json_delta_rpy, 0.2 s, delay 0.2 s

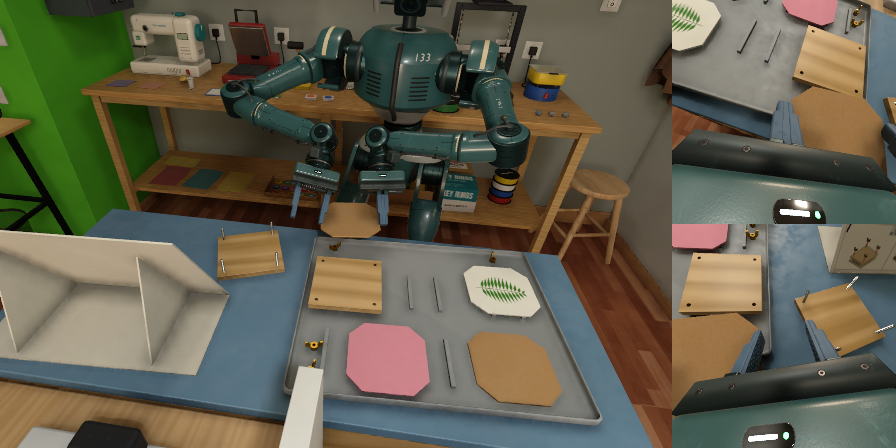R 527 -111 86, 76 7 -65, 30 -92 26, 58. L 465 64 76, 69 28 -67, 35 -94 -2, 0. Base. Camera 1232 184 620, -77 -24 -59, -32 95 3

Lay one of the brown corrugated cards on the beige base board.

{"right": {"grip": 0.55}, "base": {"forward": 7.0, "left": -33.5, "turn_left": 1.1}}
